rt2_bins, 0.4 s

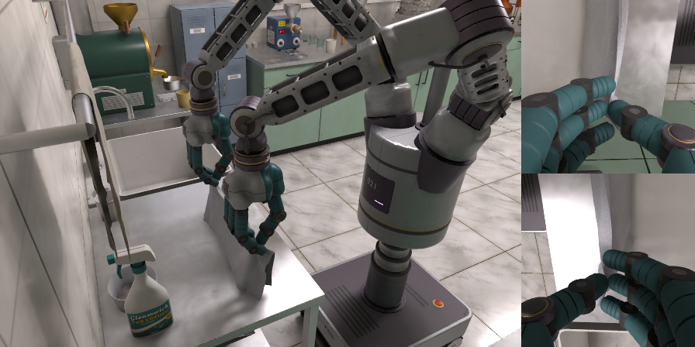R 722 -204 1030, -4 0 -100, 100 0 -4, 0, tips 0 -14 231, 37 5 233, 0 11 236, -37 0 233. L 724 160 1031, -3 0 -100, -100 0 3, 0, tips 0 14 231, 37 -3 233, 0 -12 236, -37 -2 233. Camera 1034 856 1695, -36 -78 -52, -91 42 0

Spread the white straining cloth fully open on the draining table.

0 76 128 137 128 139 128 255 128 128 128 128 128 128 128 128 128 128 128 128 77 127 137 128 140 128 255 128 128 128 128 128 128 128 128 128 128 128 128
